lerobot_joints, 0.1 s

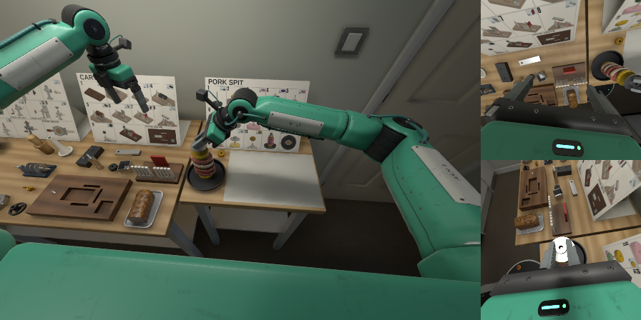R joints 78 15 -83 99 -94 51 -10, 523 179 201, -1 71 -71, 100 1 0, 21. L joints 91 60 -77 94 91 -104 15, 600 404 282, 0 0 -100, -33 -94 0, 110. Torso joints 698. Base. Head 5 52. Camera 131 8 622, 62 5 -79, 8 -100 0
{"right_j1.pos": 77.7, "right_j2.pos": 14.9, "right_j3.pos": -82.7, "right_j4.pos": 98.9, "right_j5.pos": -94.2, "right_j6.pos": 51.1, "right_j7.pos": -9.9, "right_grip.pos": 19, "left_j1.pos": 91.0, "left_j2.pos": 60.0, "left_j3.pos": -77.1, "left_j4.pos": 93.9, "left_j5.pos": 91.4, "left_j6.pos": -103.7, "left_j7.pos": 14.8, "left_grip.pos": 100, "t1.pos": 697.7, "forward.pos": 0.0, "left.pos": 0.0, "turn_left.pos": 0.0, "pan.pos": 4.5, "tilt.pos": 51.6}

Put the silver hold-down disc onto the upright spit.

{"right_j1.pos": 77.4, "right_j2.pos": 14.9, "right_j3.pos": -82.8, "right_j4.pos": 98.8, "right_j5.pos": -94.4, "right_j6.pos": 50.9, "right_j7.pos": -10.1, "right_grip.pos": 13, "left_j1.pos": 91.0, "left_j2.pos": 60.0, "left_j3.pos": -77.1, "left_j4.pos": 93.9, "left_j5.pos": 91.4, "left_j6.pos": -103.7, "left_j7.pos": 14.8, "left_grip.pos": 100, "t1.pos": 697.8, "forward.pos": 0.0, "left.pos": -0.1, "turn_left.pos": 0.0, "pan.pos": 4.5, "tilt.pos": 51.6}
